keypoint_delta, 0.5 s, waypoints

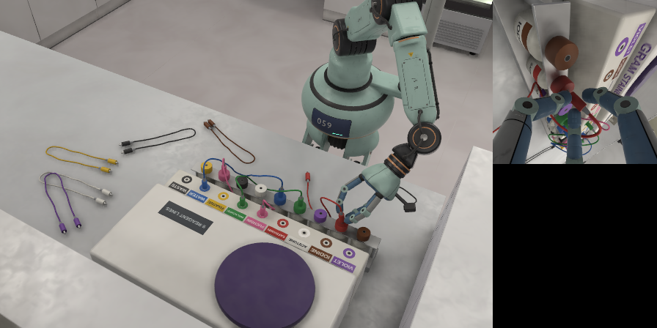R 254 897 741, -65 68 -33, -62 -73 -30, 18, tips 0 -13 147, 17 9 147, -17 9 147. Base. Camera 1027, 1 70 71, 100 -1 0

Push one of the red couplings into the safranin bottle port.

R496499499497497499502503502t500500500i500500500m500500499 B500500500
